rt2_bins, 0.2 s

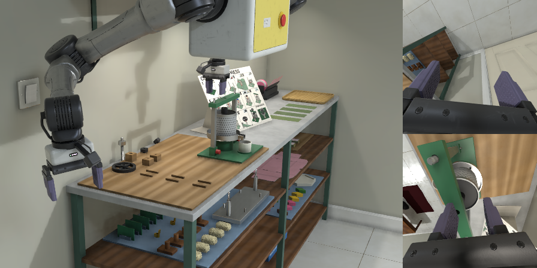R 302 -476 261, 0 0 -100, 100 1 0, 45. L 168 516 228, -3 -9 -100, 53 84 -9, 94. Base. Camera -572 1347 668, 44 -85 -28, -89 -46 2

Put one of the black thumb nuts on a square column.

0 159 148 122 128 128 117 133 128 128 128 128 128 128 0 128 128 128
